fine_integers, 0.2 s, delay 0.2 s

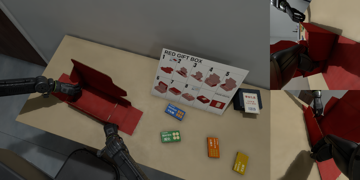R 374 -86 44, 5 5 -100, 64 77 7, 3, tips 13 31 104, 18 47 105, 4 47 105, -10 48 102, -23 49 91. L 496 214 39, 62 -1 -78, 4 100 1, 0, tips 12 -33 104, 20 -43 105, 4 -43 105, -10 -43 101, -24 -41 92. Base. Camera 286 -288 1027, 34 19 -92, 48 -88 0
37414,-8595,4359,10583,29276,1046,318,1258,3143,10439,1757,4725,10525,351,4717,10526,-1018,4771,10211,-2284,4915,9115,49644,21352,3921,484,24700,-37,0,1182,-3321,10361,1959,-4288,10475,386,-4280,10484,-1007,-4302,10150,-2435,-4131,9169,0,0,0

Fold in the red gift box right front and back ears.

39030,-8851,4327,10596,29262,1035,302,1211,3129,10504,1778,4724,10456,352,4689,10470,-1105,4784,10214,-2293,4920,9114,49640,21348,3261,449,24782,-76,0,1898,-6218,8762,1613,-2798,9690,413,-3485,10083,-976,-4095,10055,-2254,-3785,9020,-5,1,2
